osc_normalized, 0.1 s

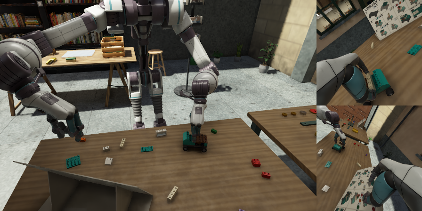R 766 -428 318, 0 0 -100, 52 86 0, 26, tips 22 26 153, 22 90 155, 9 54 92. L 623 119 78, 0 0 -100, -93 38 0, 36, tips 22 -20 153, 22 -98 154, 9 -56 79. Base. Camera 1313 -267 723, -83 23 -52, 27 96 -1

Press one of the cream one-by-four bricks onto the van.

[0.000, 0.000, 0.000, 0.000, 0.000, 0.000, 0.57, 0.000, 0.000, 0.000, 0.000, 0.000, 0.000, 0.000, 0.000, 0.000, -0.002, 0.004, -0.004, 0.000, 0.000, 0.000, 0.65, 0.000, 0.000, 0.000, 0.000, 0.000, 0.000, 0.000, 0.000, 0.000, 0.000, 0.000, 0.000]
